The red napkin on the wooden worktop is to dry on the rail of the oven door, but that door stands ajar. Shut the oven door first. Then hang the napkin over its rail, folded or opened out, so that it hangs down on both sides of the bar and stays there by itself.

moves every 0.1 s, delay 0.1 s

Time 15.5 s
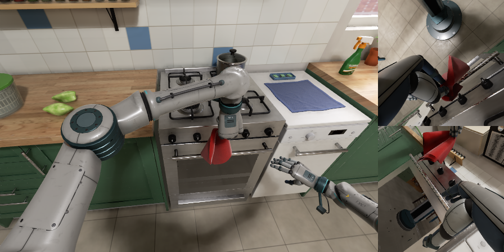C541 R603667367464572559433436538093t515490622i521603619m504605623r487605619l472602598e607598272 L528605371505574567490433574000t517461623i521447621m504450624r488452620l472450606e453558317

hold
hold
hold
hold
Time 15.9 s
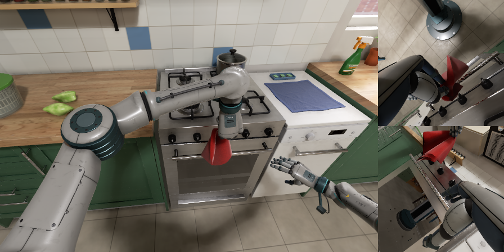C541 R603667367464572559433436538093t515490622i521603619m504605623r487605619l472602598e607598272 L528605371505574567490433574000t517461623i521447621m504450624r488452620l472450606e453558317

hold
hold
hold
hold
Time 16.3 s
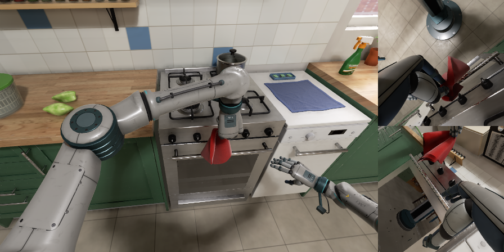C541 R603667367464572559433436538093t515490622i521603619m504605623r488605619l472602598e607598272 L528605371505574567490433574000t517461623i521447621m504450624r488452620l472450606e453558317

hold
hold
L500498503501501500500
L499495507501502500500
